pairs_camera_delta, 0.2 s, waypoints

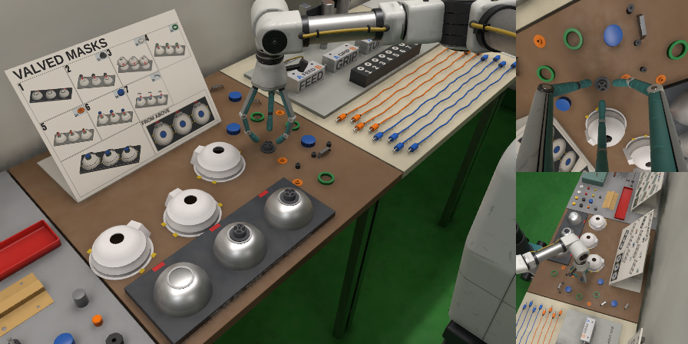R 25 -90 1114, 0 74 67, -12 66 -74, 47, tips 0 -30 200, 26 15 199, -26 15 200. Base. Camera 719, 0 -74 -67

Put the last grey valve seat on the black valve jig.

position x=+0 y=+12 z=+10 grip=-10 thumb thumb_x=+0 thumb_y=+5 thumb_z=+0 index index_x=-4 index_y=-2 index_z=+1 middle middle_x=+5 middle_y=-3 middle_z=+0 | base forward=+0 left=+0 turn_left=+0.0
